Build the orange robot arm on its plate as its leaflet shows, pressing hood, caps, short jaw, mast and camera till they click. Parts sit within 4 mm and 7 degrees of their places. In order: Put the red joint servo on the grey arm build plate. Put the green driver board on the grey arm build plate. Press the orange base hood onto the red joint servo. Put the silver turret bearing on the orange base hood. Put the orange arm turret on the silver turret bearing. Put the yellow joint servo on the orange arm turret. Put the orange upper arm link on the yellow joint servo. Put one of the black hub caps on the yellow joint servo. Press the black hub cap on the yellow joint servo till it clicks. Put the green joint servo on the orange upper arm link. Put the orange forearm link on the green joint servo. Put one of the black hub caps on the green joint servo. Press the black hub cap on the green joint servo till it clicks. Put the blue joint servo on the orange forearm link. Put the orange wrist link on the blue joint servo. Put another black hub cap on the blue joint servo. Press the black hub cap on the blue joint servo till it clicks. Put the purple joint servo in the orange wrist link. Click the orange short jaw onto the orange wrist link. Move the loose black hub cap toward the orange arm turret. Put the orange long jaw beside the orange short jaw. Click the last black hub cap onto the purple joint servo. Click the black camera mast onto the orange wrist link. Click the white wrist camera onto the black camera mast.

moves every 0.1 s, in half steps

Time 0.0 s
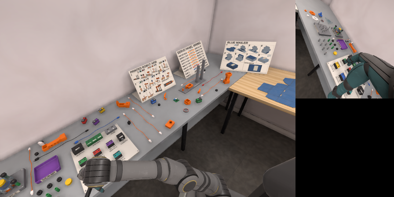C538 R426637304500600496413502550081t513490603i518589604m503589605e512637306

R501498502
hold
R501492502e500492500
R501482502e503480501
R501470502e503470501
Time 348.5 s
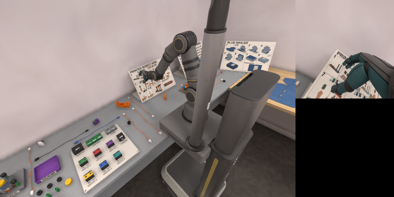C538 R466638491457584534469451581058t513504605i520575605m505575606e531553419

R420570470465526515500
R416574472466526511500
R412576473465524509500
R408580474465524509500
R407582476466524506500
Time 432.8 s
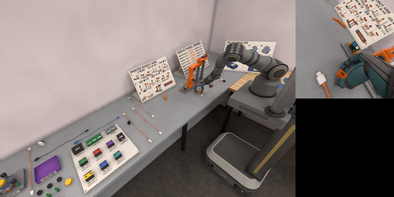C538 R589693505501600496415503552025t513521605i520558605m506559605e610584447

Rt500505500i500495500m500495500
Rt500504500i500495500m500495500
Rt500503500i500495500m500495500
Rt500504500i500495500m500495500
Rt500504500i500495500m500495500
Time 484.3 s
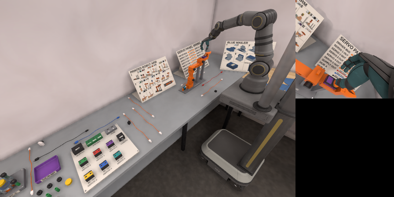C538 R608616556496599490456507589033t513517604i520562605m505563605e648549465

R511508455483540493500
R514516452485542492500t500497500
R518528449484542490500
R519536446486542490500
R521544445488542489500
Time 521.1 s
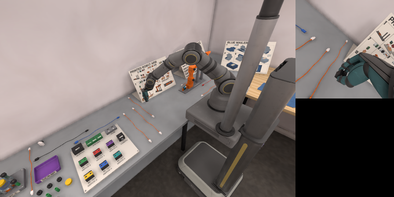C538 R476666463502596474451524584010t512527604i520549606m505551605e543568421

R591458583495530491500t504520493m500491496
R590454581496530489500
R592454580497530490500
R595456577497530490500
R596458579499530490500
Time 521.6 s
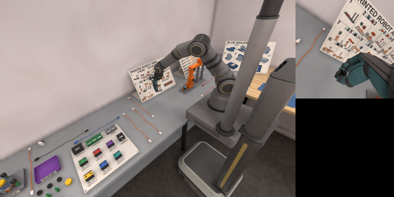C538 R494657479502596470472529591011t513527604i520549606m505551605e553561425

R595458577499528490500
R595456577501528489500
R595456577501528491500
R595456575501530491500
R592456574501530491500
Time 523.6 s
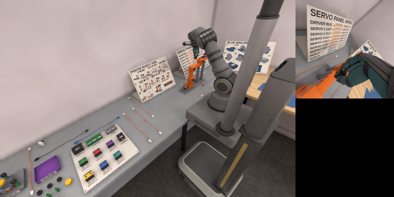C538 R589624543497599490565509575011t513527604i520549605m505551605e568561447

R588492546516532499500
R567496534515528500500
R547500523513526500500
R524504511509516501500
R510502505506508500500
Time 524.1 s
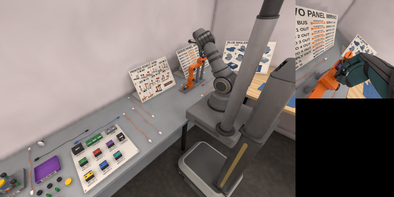C538 R601624549496600500578503562011t513527604i520549605m505551605e569565454

hold
hold
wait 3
R497500499
hold
hold
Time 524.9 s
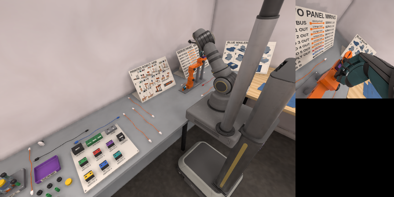C538 R601624549496600501578502562011t513527604i520549605m505551605e569565453

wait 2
R498502501500502500500
R498504501502506499500
R498506501502508499500
R498506501502508499500
R498504501502506499500
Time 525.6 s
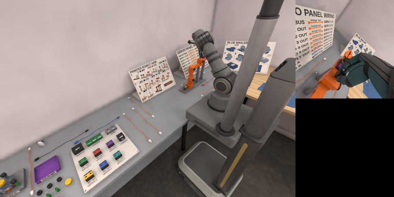C538 R600625549497600502581501559011t513527604i520549605m505551605e568566454

hold
R500502500
R500502500t503521492m500493497
R500504500
R499506498
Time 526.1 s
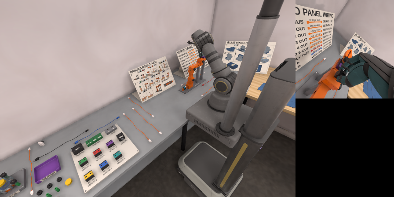C538 R600625549497600503582501558011t513527604i520549605m506551605e567566454

R499506498
R500506500
R502508499
R502512499500502500500
R502512499
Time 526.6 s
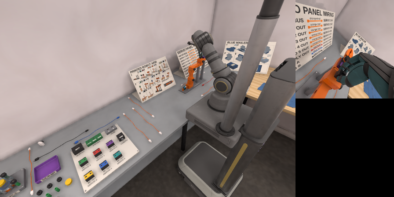C538 R600627548497600503582501557011t513527604i520549605m506551605e567566454

R502510499500502500500
R502508499
R500506500
R500506500
R500506500
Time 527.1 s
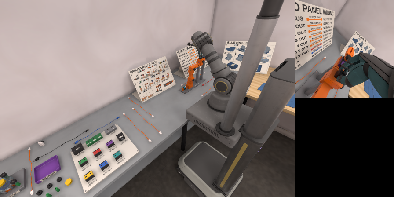C538 R600629548497600503582501557011t513527604i520549605m506551605e567567454

R500508500
R500508500
hold
R500500500
hold
hold
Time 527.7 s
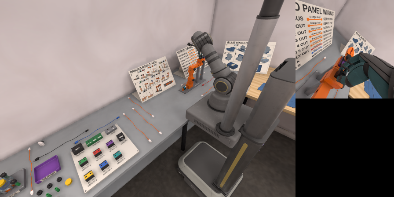C538 R600629548497600503582501557010t513527604i520549605m506551605e567567454

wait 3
Rt502511497i499494498m500496499
Rt501500500i500499500m500499500
Rt500499500i500501500m500501500
Rt500499500i500502500m500502500
Rt500499500i500502500m500502500
Rt500498500i500503500m500503500
Rt500492500i499509500m500508500
Rt500494500m500507500
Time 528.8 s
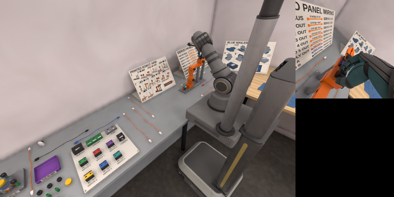C538 R600629548497600503582501557024t513521605i520557606m506558605e566567454

hold
hold
hold
hold
R500490500
R501474497
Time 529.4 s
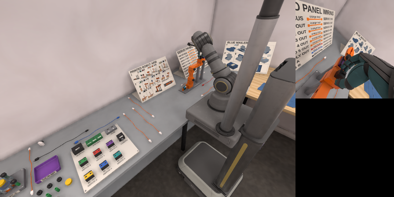C538 R600628548497600503582501557030t513518605i520561606m506561605e567567454

R501460497
R499456498
R498464501
hold
hold
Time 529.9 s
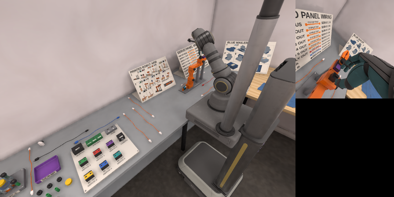C538 R600621548497600503582501557030t513518605i520561606m506561605e568565452

hold
hold
R482492474497486497500t500495500i500504500m499505500
R463486447494472495500t500490500i500510500m499510500
R440484420492460494500t500489500i500511500m500511500
R430492411491458497500
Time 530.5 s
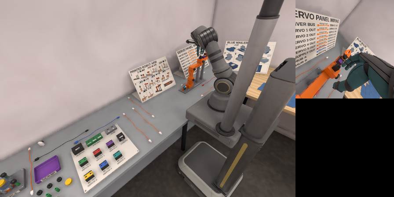C538 R593619538499600500571501570048t513509605i520570606m505570605e568559443

R422502409491458497500m500504500
R416508413491458499500
R411510416494458500500t500499500
R408510420494458502500
R407512422496458501500
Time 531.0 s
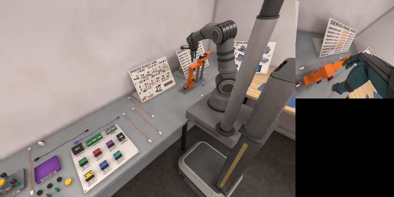C538 R574621519501600495545504589053t513506605i520572606m505573605e579549425

R407514424497458503500
R404516427497458503500
R402516428497458505500
R404518425499458504500
R407522422502458506500
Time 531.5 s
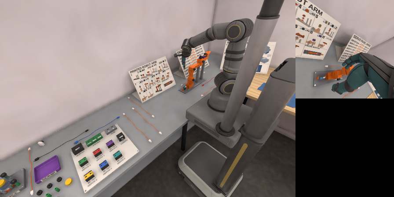C538 R551625502501600495513505599054t513506605i520572606m505573605e593547420

R410522419502458506500
R412522418502460506500
R415520413504460505500
R423518415504464505500
R449512438503476503500
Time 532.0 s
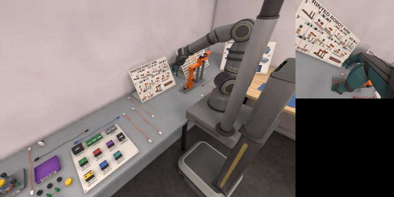C538 R532629484498600498482501598054t513506605i520572606m505573605e598547419

R477506472501488502500
hold
hold
hold
hold
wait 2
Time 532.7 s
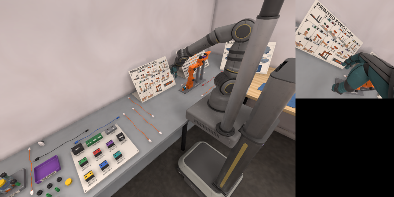C538 R530630482498600499479501598054t513506605i520572606m505573605e598547419

R501500504
hold
hold
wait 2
B500504500
B500510500
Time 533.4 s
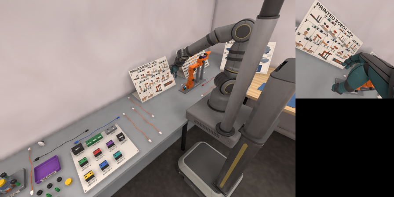C538 R530630482497600498479501598054t513506605i520572606m505573605e597547419

B500518500
B500526500
B499533500
B499540500
B499547500
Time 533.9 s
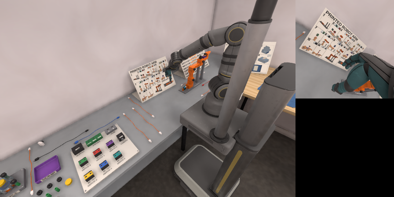C538 R518630472497600498479501598054t513506605i520572606m505573605e586547410

B500553500
B499558501
B499563501
B499567500
B500570500
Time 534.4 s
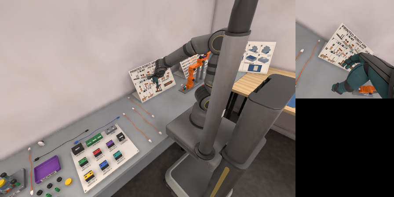C538 R493630452498600498479501598054t513506605i520572606m505573605e563547391

B499573500
B499575500
B499576500
B499577501
B499576501
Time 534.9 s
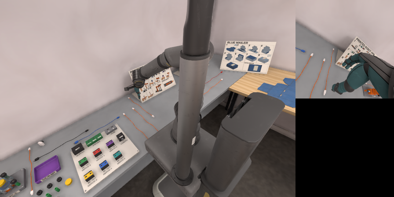C538 R462630427498600498479501598054t513506605i520572606m505573605e533547367

B499575500
B499572500
B499569500
B499566500
B499562500
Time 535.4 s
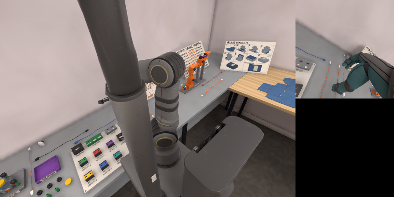C538 R434630405498600499479501598054t513506605i520572606m505573605e504547344

B499556500
B500550500
B500544500
B500538501
B499531501
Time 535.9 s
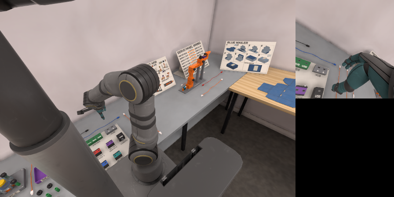C538 R415630390498600499479501598054t513506605i520572606m505573605e484547329

B499523500
B500515500
B500508500
B505503500
B515500499
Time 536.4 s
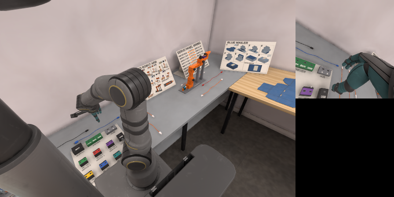C538 R411629387497600499479501598054t513506605i520572606m505573605e478547324

B529500499
B542500500
B553501500
R499500503 B560500499
B565501499
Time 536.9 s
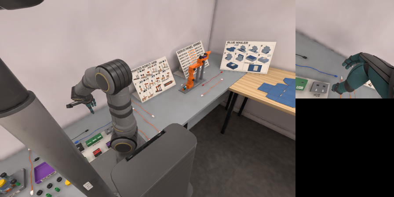C538 R397630404498600499479501598054t513506605i520572606m505573605e465547342

B566501499
B564501499
B557500499
B548500499
B537500500
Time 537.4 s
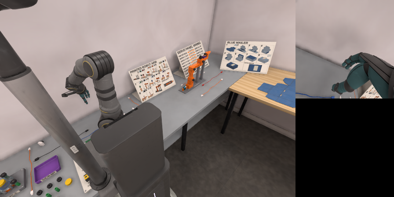C538 R377630430498600498479501598054t513506605i520572606m505573605e446547365

B524501500
hold
hold
hold
hold
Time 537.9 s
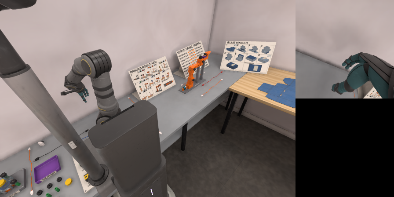C538 R375630433498600499479501598054t513506605i520572606m505573605e442547370

hold
R469508482499488490500
R439520460497476482500
R411534442495468478500
R403546438495466483500
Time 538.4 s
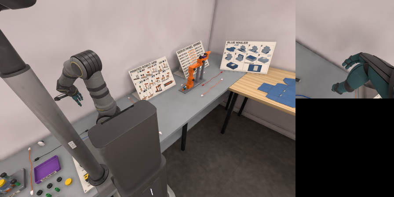C538 R364634426508600497466506594054t513506605i520572606m505573605e433547369

R399552437494466487500
R398556440493464490500
R396554442493464492500
R396554447492464496500
R394552449491464499500
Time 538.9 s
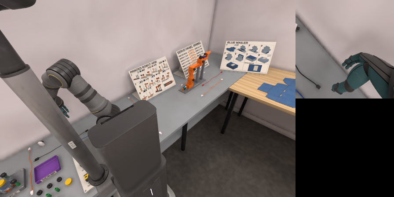C538 R341646412517598496443514581054t513506605i520572606m505573605e411551366

R393552452492464500500
R391552452492464502500
R390554455494464506500
R390552461494464508500
R389550465495464510500
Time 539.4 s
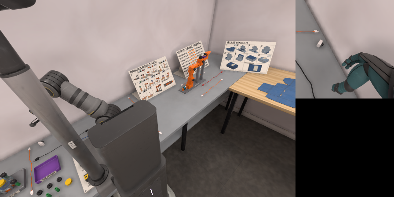C538 R318657403517598495424516563054t513506605i520572606m505573605e393562368

R387548468495464510500
R387548468495464512500
R387548468496462514500
R388548470496462516500
R396548476496464516500
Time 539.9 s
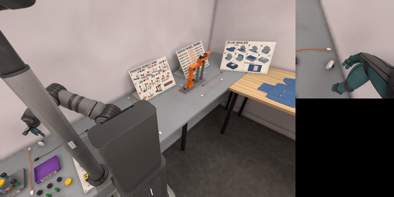C538 R289670394511599496407511535054t513506605i520572606m505573605e380580375

R411546482497466518500
R438542488498470515500
R462534493500476515500
R483520499
R494508502500494506500
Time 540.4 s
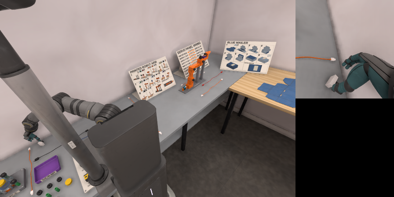C538 R278678391503600497402503518054t513506605i520572606m505573605e374596381

hold
R501498502
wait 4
R502498499
hold
hold
hold
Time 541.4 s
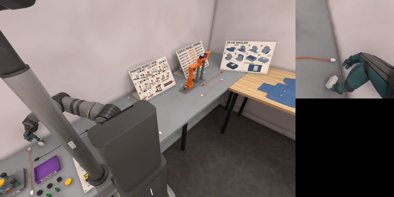C538 R277678391502600497401502517054t513506605i520572606m505573605e374597381

R508524506500504500500
R512550511500506500500
R512560511499506498500
R507548508
R503534503500502500500
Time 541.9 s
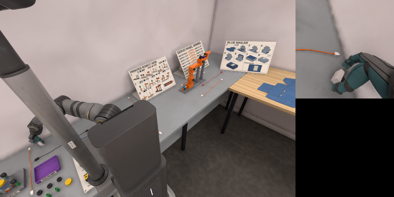C538 R279688392503600497402503520054t513506605i520572606m505573605e373601381

R503526501
hold
R503506501
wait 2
Rt500504500i500497500m500495500
hold
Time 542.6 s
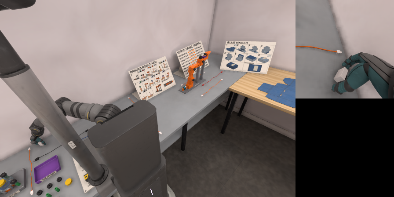C538 R279691392502600497402503520054t513506605i520572606m505573605e373604381

Rm500495500
Rt500504500i500496500m500495500
Ri500496500m500495500
Rt500504500i500496500m500495500
Rt500504500i500495500m500495500
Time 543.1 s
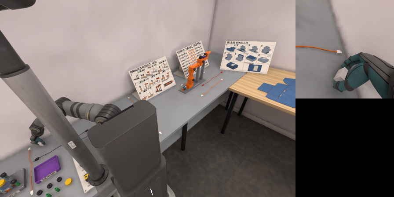C538 R279691392502600497402503520040t513512605i520566606m505564605e373604381

Rt500504500i500494500m500495500
Rt500504500i500494500m500495500
Rt500505500i500493500m500495500
Rt500505500i500493500m500495500
Rt500503500i500493500m500497500
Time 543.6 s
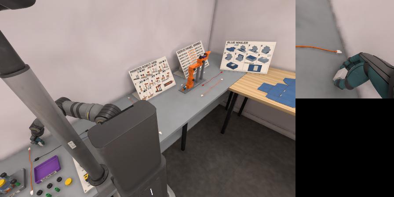C538 R279691392502600497402503520027t513517605i520557606m505557606e373604381

Rt500505499i500497499m500498499
Rt501513497i499494498m500495498
Rt502521494i499491497m500492497
Rt502522493i499490496m500491496
Rt502522493i498488496m499489496
